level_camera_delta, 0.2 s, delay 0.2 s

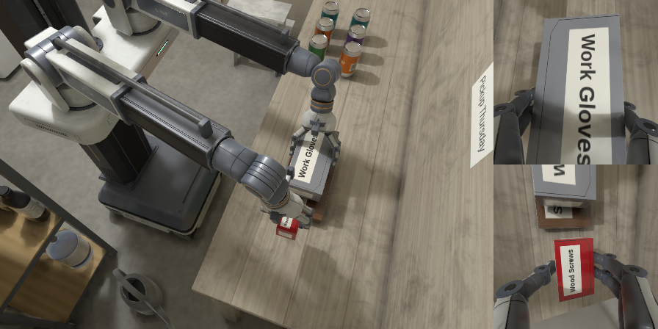R 109 759 287, 32 95 4, 90 -29 -33, 45, tips 0 -35 145, 12 28 146, -12 27 146. L 197 820 504, -2 89 -46, -93 15 35, 103, tips 0 64 146, 12 -57 147, -12 -56 147. Camera 1806, 0 87 50, 100 0 0

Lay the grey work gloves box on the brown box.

R500499500500500500485t500532489i500474492m500476492 L501521500500500500485t500464500i500531499m500524500
